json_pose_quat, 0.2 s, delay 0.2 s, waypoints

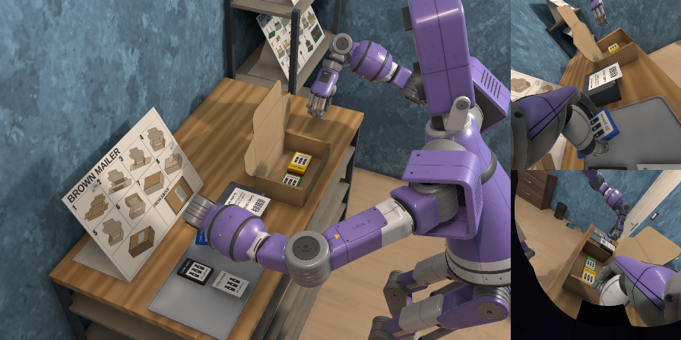R 475 -296 962, 1 7 -100, 14 99 7, 34, tips 15 22 124, 21 71 125, 4 71 125, -13 72 122. L 574 281 910, 0 2 -100, -33 94 1, 50, tips 15 -13 124, 21 -79 125, 4 -79 125, -13 -78 121. Base. Camera 66 1130 2067, 30 -66 -68, -91 -41 0
{"right": {"position": [0.475, -0.296, 0.962], "rotation": [0.002, 0.071, 0.997, 0.033], "gripper": 0.034, "thumb": [0.015, 0.022, 0.124], "index": [0.021, 0.071, 0.125], "middle": [0.004, 0.071, 0.125], "ring": [-0.013, 0.072, 0.122]}, "left": {"position": [0.574, 0.281, 0.910], "rotation": [0.004, -0.166, 0.986, 0.008], "gripper": 0.050, "thumb": [0.015, -0.013, 0.124], "index": [0.021, -0.079, 0.125], "middle": [0.004, -0.079, 0.125], "ring": [-0.013, -0.078, 0.121]}, "base": [0.000, 0.000, 0.000]}

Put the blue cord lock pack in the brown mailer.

{"right": {"position": [0.474, -0.295, 0.962], "rotation": [0.002, 0.070, 0.997, 0.032], "index": [0.021, 0.070, 0.125]}, "left": {"position": [0.531, 0.251, 0.942], "rotation": [0.000, -0.291, 0.957, 0.004], "gripper": 0.036, "thumb": [0.016, -0.031, 0.122], "index": [0.021, -0.068, 0.124], "middle": [0.004, -0.073, 0.124], "ring": [-0.013, -0.076, 0.121]}, "base": [0.000, 0.001, 0.000]}
